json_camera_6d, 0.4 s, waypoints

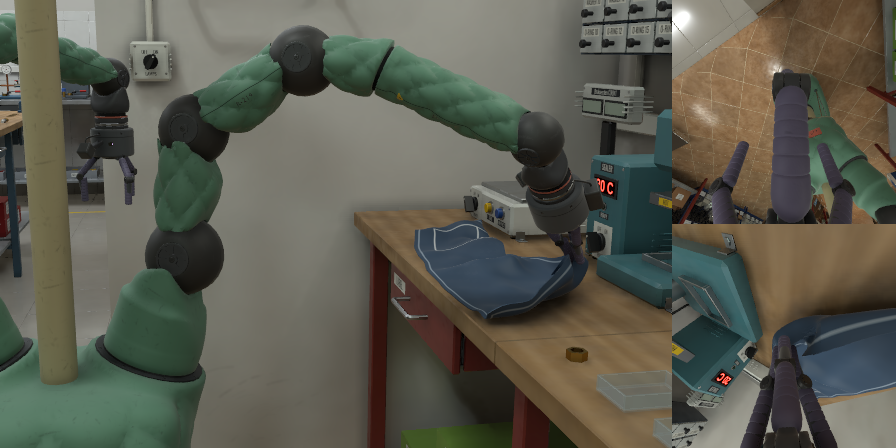R 376 48 1287, 40 68 62, -52 72 -45, 5. L -444 -47 1648, -1 98 20, 98 -3 18, 102. Camera 1269, 1 -98 -21
{"right": {"position": [0.376, 0.048, 1.287], "rotation": [0.749, 0.141, -0.647, -0.525, 0.722, -0.450], "gripper": 0.005}, "left": {"position": [-0.444, -0.047, 1.648], "rotation": [-0.185, -0.201, 0.962, 0.983, -0.030, 0.183], "gripper": 0.102}}

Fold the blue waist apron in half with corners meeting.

{"right": {"position": [0.413, 0.092, 1.254], "rotation": [0.750, 0.141, -0.646, -0.523, 0.724, -0.449], "gripper": 0.006}, "left": {"position": [-0.443, -0.047, 1.648], "rotation": [-0.185, -0.202, 0.962, 0.983, -0.031, 0.182], "gripper": 0.102}}
